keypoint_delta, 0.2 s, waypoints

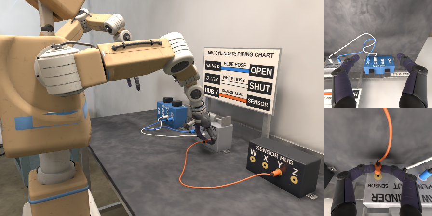R 188 385 922, 30 94 17, -49 0 87, 9, tips 0 -13 130, 0 12 130. L -141 196 1200, 19 98 10, -48 0 88, 92, tips 0 54 146, 0 -54 147. Base. Camera 426, 0 25 97, 100 -1 0

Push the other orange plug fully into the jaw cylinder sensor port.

R502500502496501509504501493t500506497i500490495 L500500500498500504502500496t500501500i500500500
